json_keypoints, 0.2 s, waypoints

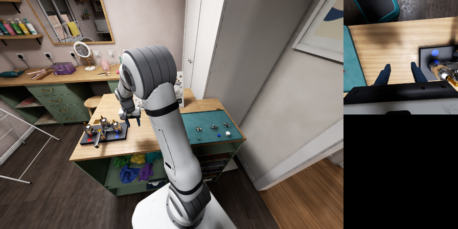R 538 56 117, 0 0 -100, 38 92 0, 51. Base. Head -31 43. Camera -5 107 657, 63 -38 -68, -51 -86 0
{"arm": {"points": [538.8, 56.0, 237.1, 524.6, 23.4, 117.0, 551.8, 89.5, 117.2]}, "base": [0.0, 0.0, 0.000], "head": [-0.539, 0.745]}

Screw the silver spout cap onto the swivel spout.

{"arm": {"points": [517.1, 7.8, 229.8, 498.1, -23.5, 110.1, 533.8, 38.4, 109.5]}, "base": [-0.1, 0.0, 0.000], "head": [-0.537, 0.745]}
